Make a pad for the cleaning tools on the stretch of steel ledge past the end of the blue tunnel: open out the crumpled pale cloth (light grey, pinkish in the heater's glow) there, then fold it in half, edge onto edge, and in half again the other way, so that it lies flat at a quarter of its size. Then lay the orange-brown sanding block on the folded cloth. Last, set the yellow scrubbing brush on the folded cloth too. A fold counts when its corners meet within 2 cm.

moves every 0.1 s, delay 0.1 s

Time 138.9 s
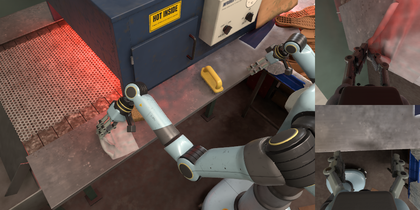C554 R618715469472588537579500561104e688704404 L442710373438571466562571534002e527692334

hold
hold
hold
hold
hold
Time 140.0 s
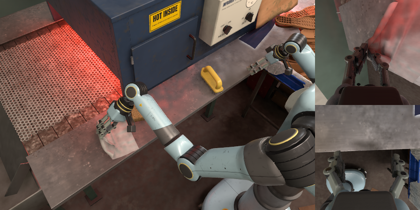C554 R618715469472588537579500561104e688704404 L442710373438571466562571534002e527692334

L496496498
L492493496
L489491494
L488491493
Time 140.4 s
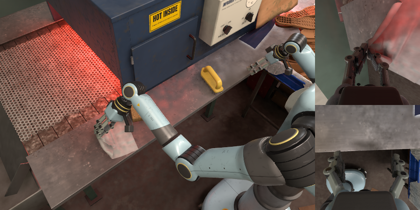C554 R618715469472588537579500561104e688704404 L440708372438571466562571534002e525692334

L489493493
L492495494
L495497496
L498498499
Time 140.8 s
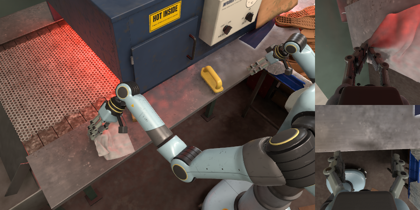C554 R618715469472588537579500561104e688704404 L435706370438571466562571534002e522689332

hold
hold
hold
hold
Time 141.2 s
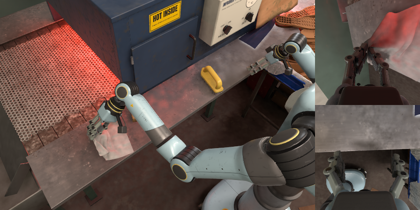C554 R618715469472588537579500561104e688704404 L435705370438571466562571534002e521689332

hold
hold
hold
hold
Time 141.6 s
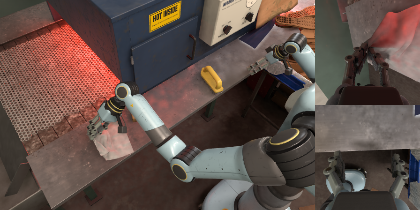C554 R618715469472588537579500561104e688704404 L435705370438571466562571534002e521689332

hold
hold
hold
hold
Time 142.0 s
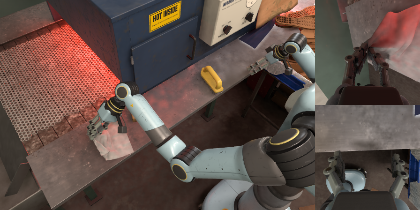C554 R618715469472588537579500561104e688704404 L435705370438571466562571534002e521689332

hold
L503500501
L507500503500500501500
L512500506
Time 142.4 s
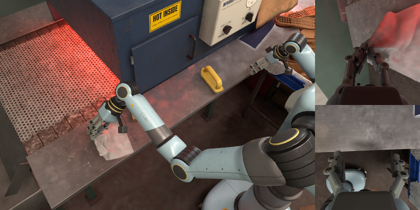C554 R618715469472588537579500561104e688704404 L436705370438571466562571534002e521689332

L516501508499500502500
L518502509498500503500
L519504510498500503500
L519506509498500502500
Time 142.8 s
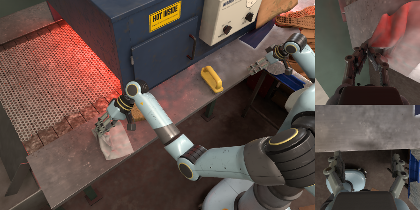C554 R618715469472588537579500561104e688704404 L443706374435568465560574532002e527692335

L518508508498500502500
L517509508499500503500
L516510508
L515511507
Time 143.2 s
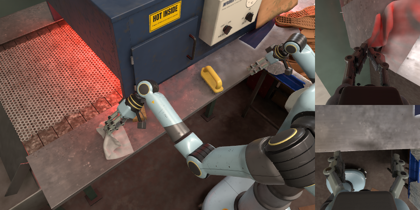C554 R618715469472588537579500561104e688704404 L451710377433565464557576531002e535696338

L512510506
L509508504
L506505503
L503503501
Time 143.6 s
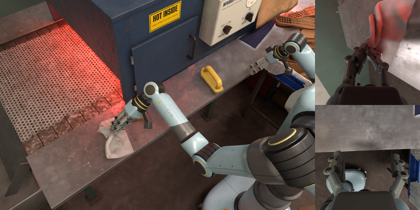C554 R618715469472588537579500561104e688704404 L455714380433565464557576531002e541698339

hold
hold
L500499500
hold
hold
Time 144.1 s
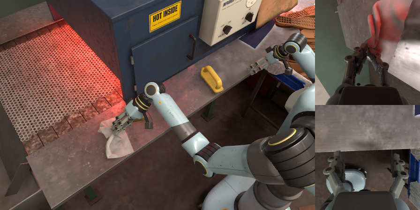C554 R618715469472588537579500561104e688704404 L456714380433565464557576531002e541698339

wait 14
L502501500
L504504501499501500500
L507508502499502500500
L510511503500502500500
